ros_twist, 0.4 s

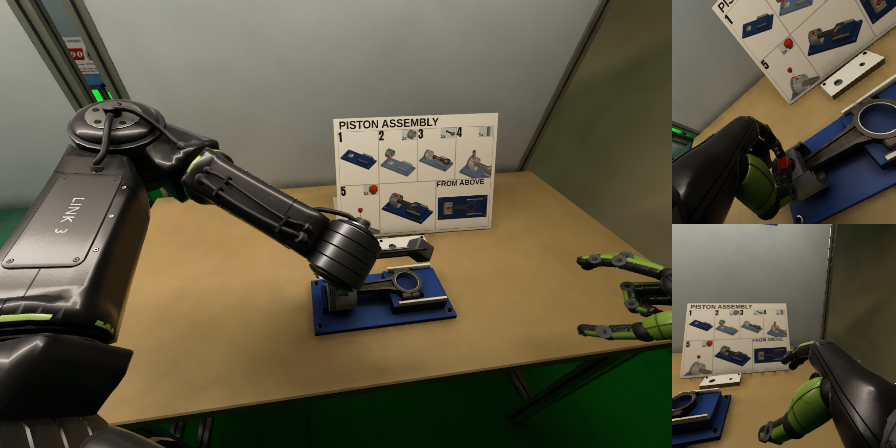R 429 -253 166, 35 66 -66, 91 -6 41, 86, tips 15 -4 125, 24 97 126, 6 97 126, -10 40 66, -21 39 59. L 398 116 86, 2 2 -100, -90 -44 -3, 5, tips 17 -32 106, 18 -60 108, 6 -44 67, -10 -42 60, -21 -40 54. Base. Head 18 41. Camera 101 25 499, 71 24 -66, 32 -95 0

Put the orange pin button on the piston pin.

right_twist: {linear: {x: 0.000, y: 0.000, z: 0.000}, angular: {x: 0.00, y: 0.00, z: 0.00}}
right_gripper: {position: 0.086}
right_thumb: {thumb_x: 0.000, thumb_y: 0.000, thumb_z: 0.000}
right_index: {index_x: 0.000, index_y: 0.000, index_z: 0.000}
right_middle: {middle_x: 0.000, middle_y: 0.000, middle_z: 0.000}
right_ring: {ring_x: 0.000, ring_y: 0.000, ring_z: 0.000}
right_little: {little_x: 0.000, little_y: 0.000, little_z: 0.000}
left_twist: {linear: {x: 0.002, y: -0.001, z: -0.020}, angular: {x: 0.00, y: 0.00, z: 0.00}}
left_gripper: {position: 0.003}
left_thumb: {thumb_x: 0.000, thumb_y: 0.000, thumb_z: 0.000}
left_index: {index_x: 0.000, index_y: 0.000, index_z: 0.000}
left_middle: {middle_x: 0.000, middle_y: 0.000, middle_z: 0.000}
left_ring: {ring_x: 0.000, ring_y: 0.000, ring_z: 0.000}
left_little: {little_x: 0.000, little_y: 0.000, little_z: 0.000}
cmd_vel: {linear: {x: 0.000, y: 0.000}, angular: {z: 0.000}}
head: {pan: 0.00, tilt: 0.00}
